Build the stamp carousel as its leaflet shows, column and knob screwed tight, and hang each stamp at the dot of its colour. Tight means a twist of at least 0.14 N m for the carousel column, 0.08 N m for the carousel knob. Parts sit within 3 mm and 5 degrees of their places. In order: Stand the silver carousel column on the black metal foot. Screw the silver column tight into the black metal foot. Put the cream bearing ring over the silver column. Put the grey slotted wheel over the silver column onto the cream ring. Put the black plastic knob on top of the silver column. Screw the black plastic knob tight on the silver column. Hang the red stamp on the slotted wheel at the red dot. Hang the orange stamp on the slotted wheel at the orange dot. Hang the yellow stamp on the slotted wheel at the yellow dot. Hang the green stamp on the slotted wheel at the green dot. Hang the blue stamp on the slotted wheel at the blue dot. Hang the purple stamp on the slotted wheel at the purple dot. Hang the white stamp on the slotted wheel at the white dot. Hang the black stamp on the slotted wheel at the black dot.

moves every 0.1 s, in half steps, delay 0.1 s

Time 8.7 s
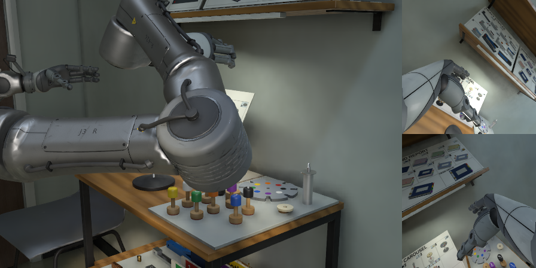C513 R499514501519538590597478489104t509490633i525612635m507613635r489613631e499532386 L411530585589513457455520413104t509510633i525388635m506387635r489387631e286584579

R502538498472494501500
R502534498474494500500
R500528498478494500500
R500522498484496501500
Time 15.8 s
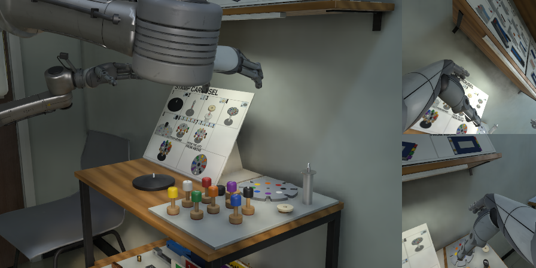C513 R516526510525561575596477487104t509490633i525612635m507613635r489613631e490501390 L441530607581513443442520421104t509510633i525388635m506387635r489387631e310561583

Re500496502 Le504496498
L498496500
hold
hold
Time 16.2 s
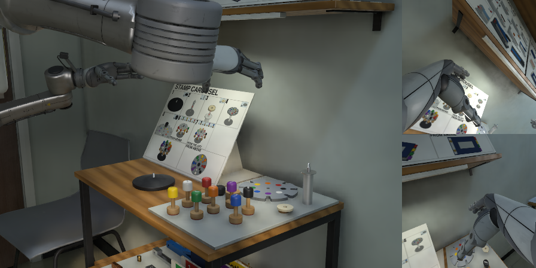C513 R516526510525561575596477487104t509490633i525612635m507613635r489613631e490500390 L441530607581514443442520421104t509510633i525388635m506387635r489387631e310560582

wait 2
Rr500498500
Rr499479500
Ri501500500r499445485
Rr500437458
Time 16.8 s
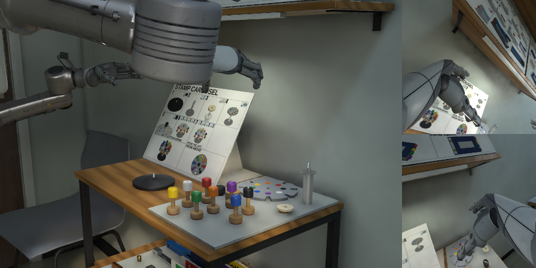C513 R516526510525561575596477487104t509490633i525612635m507613635r488600632e490500390 L441530607581514443442520421104t509510633i525388635m506387635r489387631e310560582

Rr501455444
Rr502484457
hold
Rr501500494
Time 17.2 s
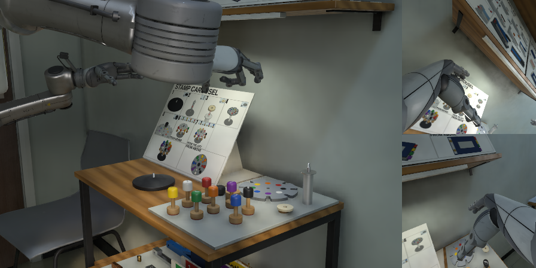C513 R516526510525561575596477487104t509490633i526612635m507613635r489543575e490500390 L441530607581514443442520421104t509510633i525388635m506387635r489387631e310560582

R500500500498500500500t501504501i500498501m500498500 L496500500
R518512504492500503500t501507501i500494501m500495500 L484504499497496508500
R537528509482498504500t502510500i500491500m500492500r500500499 L472508499494492518500
R553540515473496506500t502510500i500492499m500490500 L462512502492488523500
